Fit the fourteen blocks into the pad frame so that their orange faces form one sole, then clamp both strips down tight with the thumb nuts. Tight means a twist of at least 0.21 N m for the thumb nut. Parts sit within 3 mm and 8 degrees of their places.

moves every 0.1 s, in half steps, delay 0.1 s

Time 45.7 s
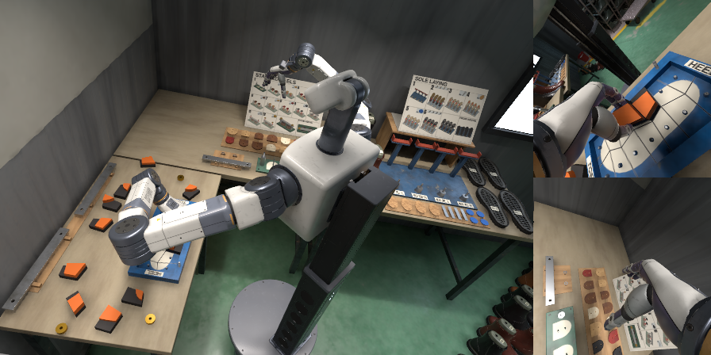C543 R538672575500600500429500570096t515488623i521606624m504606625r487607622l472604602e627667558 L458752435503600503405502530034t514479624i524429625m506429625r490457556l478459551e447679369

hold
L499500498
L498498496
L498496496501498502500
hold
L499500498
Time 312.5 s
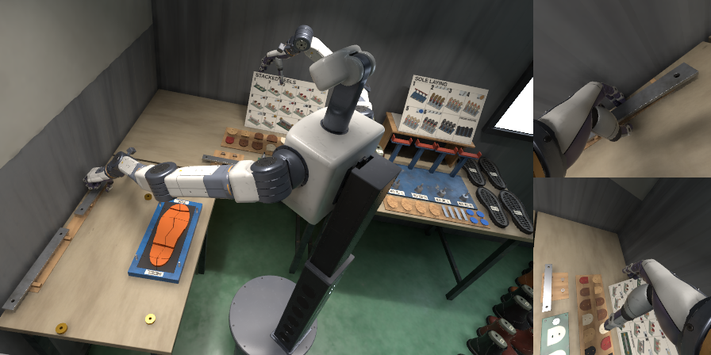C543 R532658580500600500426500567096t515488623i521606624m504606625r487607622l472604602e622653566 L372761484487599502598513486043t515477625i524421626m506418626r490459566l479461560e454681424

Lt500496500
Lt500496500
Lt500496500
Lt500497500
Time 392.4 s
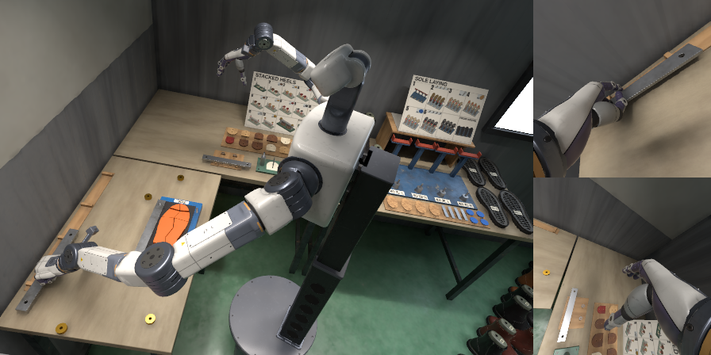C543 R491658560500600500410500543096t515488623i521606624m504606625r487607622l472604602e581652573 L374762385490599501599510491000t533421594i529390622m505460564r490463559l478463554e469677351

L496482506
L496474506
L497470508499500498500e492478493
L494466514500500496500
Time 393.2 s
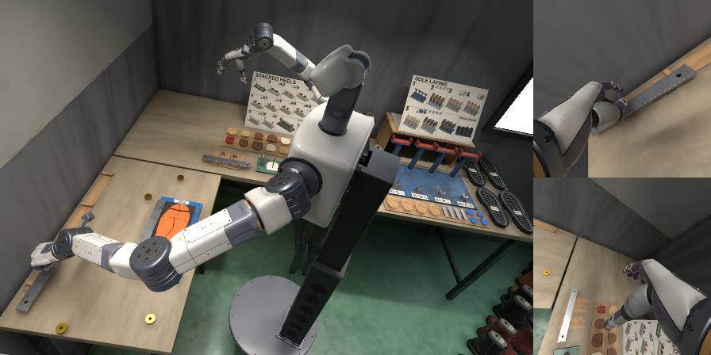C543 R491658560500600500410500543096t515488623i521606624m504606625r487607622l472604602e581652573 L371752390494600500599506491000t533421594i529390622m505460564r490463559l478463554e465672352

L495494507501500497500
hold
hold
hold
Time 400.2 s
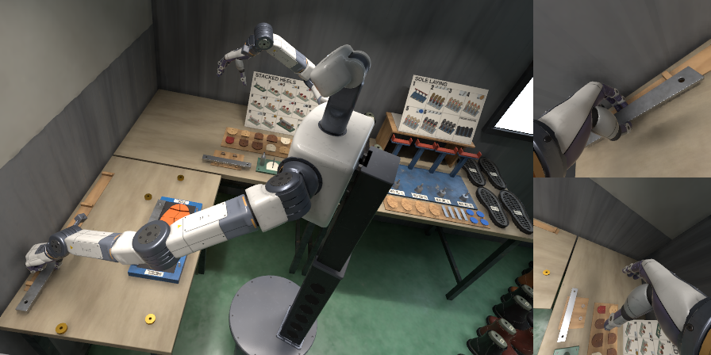C543 R491658560500600500410500543096t515488623i521606624m504606625r487607622l472604602e581652573 L365760393495600500599505490027t515475624i524432625m506432625r490460562l479461556e462678367

Lr500500497l500500498
hold
Lr500499497l500499498
hold
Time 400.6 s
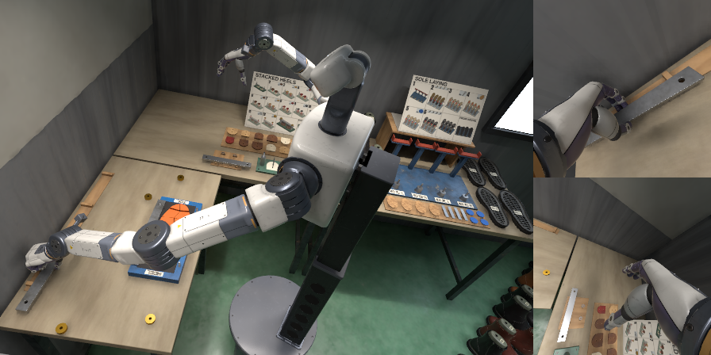C543 R491658560500600500410500543096t515488623i521606624m504606625r487607622l472604602e581652573 L365760393495600500599505490027t515475624i524433625m506433625r490460558l479460553e462678367

hold
Lr500499499l500499499
L499498498
L499494498
L499490498r499499499l500499499
L500488500
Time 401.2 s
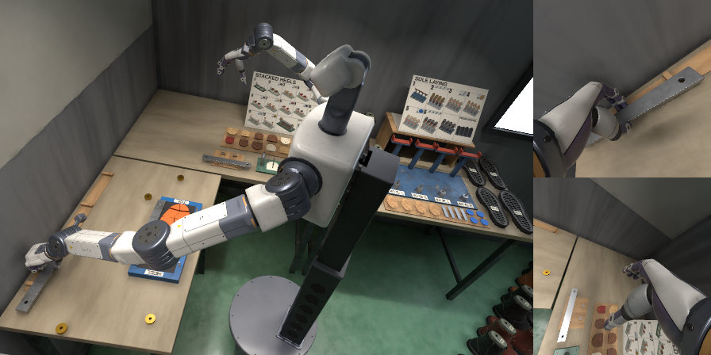C543 R491658560500600500410500543096t515488623i521606624m504606625r487607622l472604602e581652573 L365760393495600500599505490027t515475624i524433625m506433625r490458557l478459552e462678366

L500486500
L503486501
L503484501
L503488501
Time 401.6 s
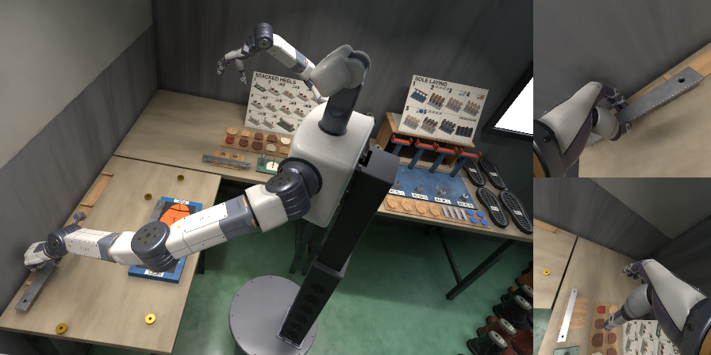C543 R491658560500600500410500543096t515488623i521606624m504606625r487607622l472604602e581652573 L365757392495600500599505490027t515475624i524433625m506433625r490458556l478458551e463676364

L500490500
L500494500
hold
hold
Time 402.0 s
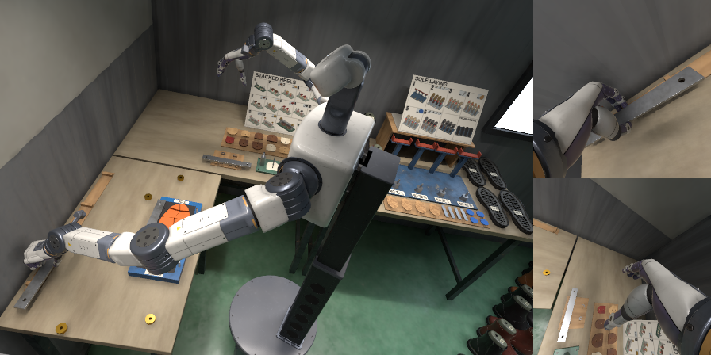C543 R491658560500600500410500543096t515488623i521606624m504606625r487607622l472604602e581652573 L365756393495600500599505490027t515475624i524433625m506433625r490458556l478458551e463675363

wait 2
L502494499
L502490499
L500482500
L501476502
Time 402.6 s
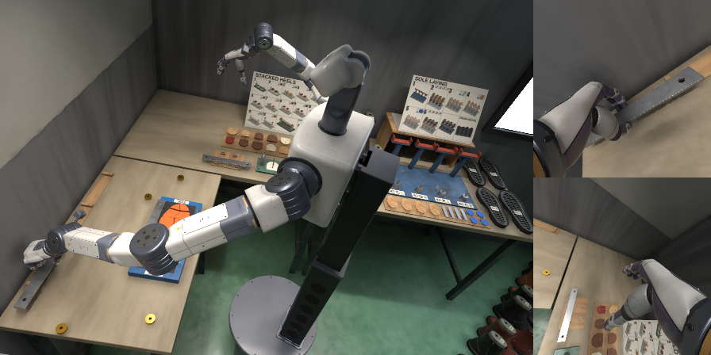C543 R491658560500600500410500543096t515488623i521606624m504606625r487607622l472604602e581652573 L365754392495600500599505490027t515475624i524433625m506433625r490458556l478458551e463675361

L500468500
L504462500
L515460508
L529464512e507474461
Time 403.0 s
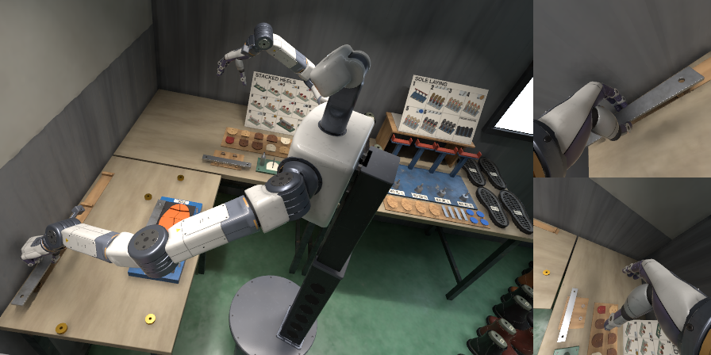C543 R491659560500600500410500543096t515488623i521606624m504606625r487607622l472604602e581652573 L366748393495600500599505490027t515475624i524433625m506433625r490458556l478458551e463671356

L548474519
L560484521
L569494526
L570496527
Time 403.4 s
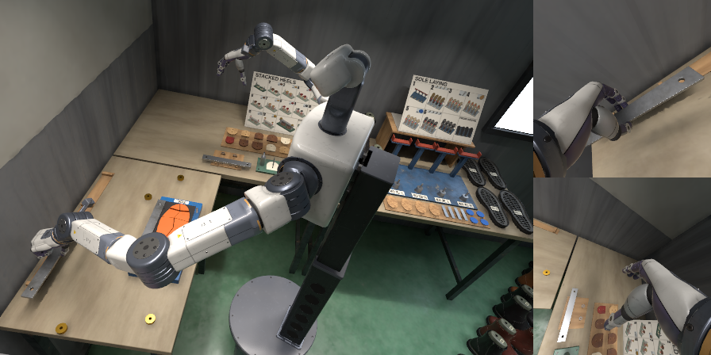C543 R491659560500600500410500543096t515488623i521606624m504606625r487607622l472604602e581652573 L374743396495600500599505490027t515475624i524433625m506433625r490458556l478458551e465668349

L569498530
L566498529
L566498529
L567500526
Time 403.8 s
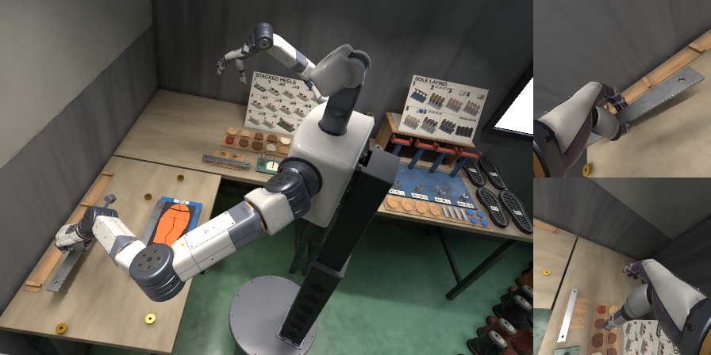C543 R491659560500600500410500543096t515488623i521606624m504606625r487607622l472604602e581652573 L390743403495600500599505491027t515475624i524433625m506433625r490458556l478458551e470668341

L567500526e510496484
L567500526
L568498528
L570500527
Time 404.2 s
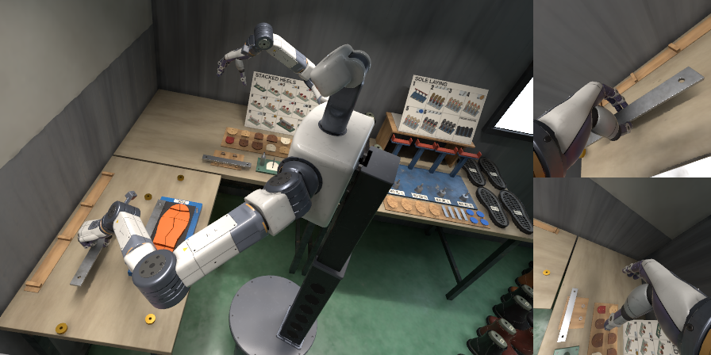C543 R491658560500600500410500543096t515488623i521606624m504606625r487607622l472604602e581652573 L404743408495600500599505491027t515475624i524433625m506433625r490458556l478458551e472668338

L571500529
L568500528
L568500528
L570500527
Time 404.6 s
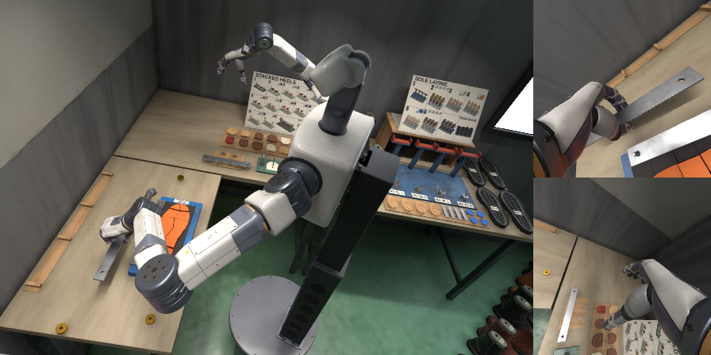C543 R491658560500600500410500543096t515488623i521606624m504606625r487607622l472604602e581652573 L418743414495600500599505490027t515475624i524433625m506433625r490458556l478458551e474670337

L570500527e498508505
L570500527
L569498526
L569500526
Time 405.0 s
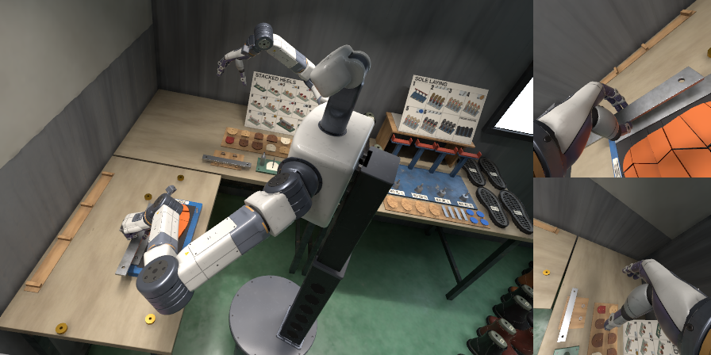C543 R491659560500600500410500543096t515488623i521606624m504606625r487607622l472604602e581652573 L430743419495600501599505491027t515475624i524433625m506433625r490458556l478458551e474671338

L569500526
L567500526
L568498528t502484496m499508498r500499500
L570498527e496524527
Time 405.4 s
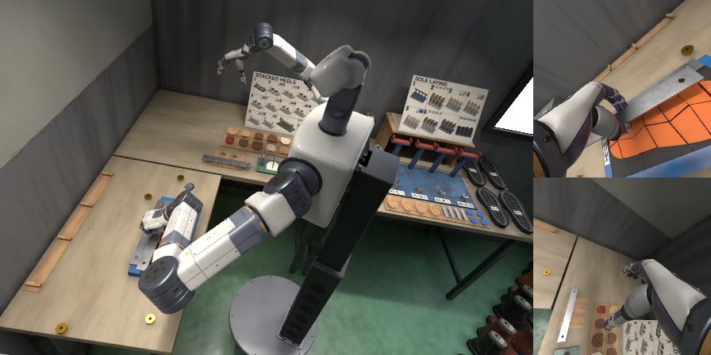C543 R491658560500600500410500543096t515488623i521606624m504606625r487607622l472604602e581652573 L446743425495600501599505490027t515475624i524433625m506433625r490458556l478458551e474677342

L569498526
L565498523
L560500521
L553502520
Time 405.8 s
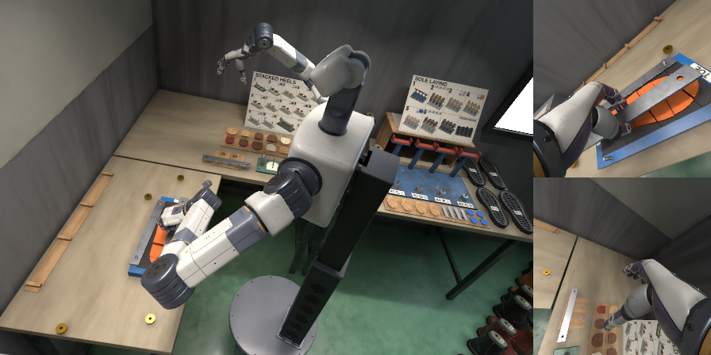C543 R491658560500600500410500543096t515488623i521606624m504606625r487607622l472604602e581652573 L460743430495600501599505490027t516475624i523433625m506433626r490457556l478458551e474683347

L543510519500500500500
L534516514
L519520506
L507520501
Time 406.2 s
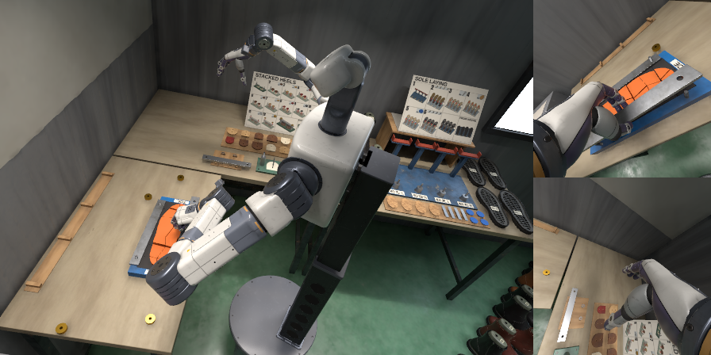C543 R491659560500600500410500543096t515488623i521606624m504606625r487607622l472604602e581652573 L468745434495600501599505490027t516475624i523433625m506433626r490457556l478458551e475688351

L502518499e500500504
L500512500
hold
hold
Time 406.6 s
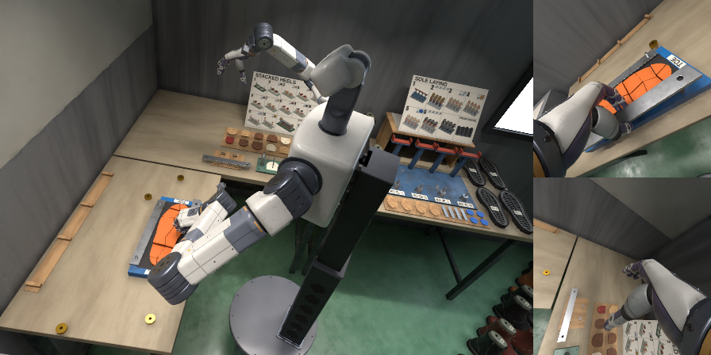C543 R491658560500600500410500543096t515488623i521606624m504606625r487607622l472604602e581652573 L469749434495600501599505491027t516475624i523433625m506433626r490457556l478458551e475688352

hold
hold
hold
Lt500484496i500507498
hold
